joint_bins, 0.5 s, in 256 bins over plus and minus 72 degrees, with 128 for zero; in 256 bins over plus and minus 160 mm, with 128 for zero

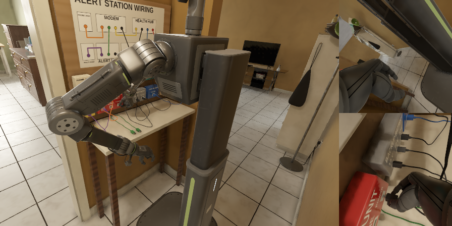R joints 83 8 -121 88 -127 66 33, 540 11 908, 60 45 -66, -6 -80 -60, 4, tips 14 26 104, 15 48 105, 6 38 52, -8 36 47, -18 35 43. L joints 36 55 -113 107 118 -13 -120, 154 124 755, 7 -27 -96, 43 88 -22, 17, tips 12 -19 104, 13 -60 105, 5 -37 62, -8 -33 56, -18 -33 50. Torso joints 828. Base. Camera -368 602 1386, 58 -69 -44, -74 -67 7

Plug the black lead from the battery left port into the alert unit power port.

128 127 129 126 130 128 126 0 128 135 125 129 120 123 128 128 128 128 128 128 128 128 128 128 128 128 128 128 128 128 54 128 128 128 128 128 128 128 128 128 128 128 128 128 128 128 128 128 128 128
